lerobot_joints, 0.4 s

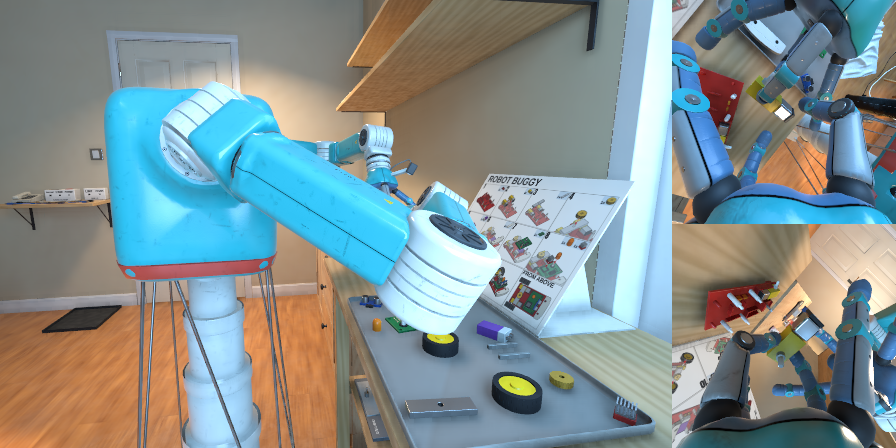R joints 44 48 -49 112 98 -39 -34, 421 -39 945, 9 91 -41, 10 40 91, 15, tips 0 -13 122, 83 0 119, 0 15 122, -75 0 122. L joints 79 35 -63 105 -88 74 -15, 392 -14 974, -7 -42 -91, -14 -90 42, 46, tips 0 30 123, 96 0 108, 0 -30 123, -96 0 109. Torso joints 427. Base. Camera 63 -761 1111, 27 95 -17, 96 -27 -1
{"right_j1.pos": 43.8, "right_j2.pos": 48.4, "right_j3.pos": -48.5, "right_j4.pos": 112.3, "right_j5.pos": 98.3, "right_j6.pos": -39.0, "right_j7.pos": -34.1, "right_grip.pos": 12, "right_thumb_x.pos": 0.0, "right_thumb_y.pos": -13.2, "right_thumb_z.pos": 122.1, "right_index_x.pos": 82.9, "right_index_y.pos": 0.0, "right_index_z.pos": 118.9, "right_middle_x.pos": 0.0, "right_middle_y.pos": 15.5, "right_middle_z.pos": 122.5, "right_ring_x.pos": -75.1, "right_ring_y.pos": 0.0, "right_ring_z.pos": 121.9, "left_j1.pos": 79.4, "left_j2.pos": 34.6, "left_j3.pos": -63.1, "left_j4.pos": 104.8, "left_j5.pos": -87.7, "left_j6.pos": 74.0, "left_j7.pos": -15.3, "left_grip.pos": 37, "left_thumb_x.pos": 0.0, "left_thumb_y.pos": 30.0, "left_thumb_z.pos": 122.8, "left_index_x.pos": 95.6, "left_index_y.pos": 0.0, "left_index_z.pos": 108.5, "left_middle_x.pos": 0.0, "left_middle_y.pos": -29.8, "left_middle_z.pos": 123.3, "left_ring_x.pos": -95.9, "left_ring_y.pos": 0.0, "left_ring_z.pos": 108.6, "t1.pos": 427.5, "forward.pos": 0.0, "left.pos": 0.0, "turn_left.pos": 0.0}

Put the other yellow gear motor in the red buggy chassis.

{"right_j1.pos": 43.8, "right_j2.pos": 48.4, "right_j3.pos": -48.5, "right_j4.pos": 112.3, "right_j5.pos": 98.3, "right_j6.pos": -39.1, "right_j7.pos": -34.1, "right_grip.pos": 0, "right_thumb_x.pos": 0.0, "right_thumb_y.pos": 11.8, "right_thumb_z.pos": 105.1, "right_index_x.pos": 85.0, "right_index_y.pos": 0.0, "right_index_z.pos": 117.5, "right_middle_x.pos": 0.0, "right_middle_y.pos": -18.7, "right_middle_z.pos": 94.5, "right_ring_x.pos": -75.2, "right_ring_y.pos": 0.0, "right_ring_z.pos": 121.8, "left_j1.pos": 78.1, "left_j2.pos": 32.8, "left_j3.pos": -64.9, "left_j4.pos": 104.0, "left_j5.pos": -90.2, "left_j6.pos": 72.4, "left_j7.pos": -15.1, "left_grip.pos": 37, "left_thumb_x.pos": 0.0, "left_thumb_y.pos": 29.4, "left_thumb_z.pos": 123.7, "left_index_x.pos": 95.5, "left_index_y.pos": 0.0, "left_index_z.pos": 108.5, "left_middle_x.pos": 0.0, "left_middle_y.pos": -30.3, "left_middle_z.pos": 123.3, "left_ring_x.pos": -95.8, "left_ring_y.pos": 0.0, "left_ring_z.pos": 108.6, "t1.pos": 427.5, "forward.pos": 0.0, "left.pos": 0.0, "turn_left.pos": 0.0}
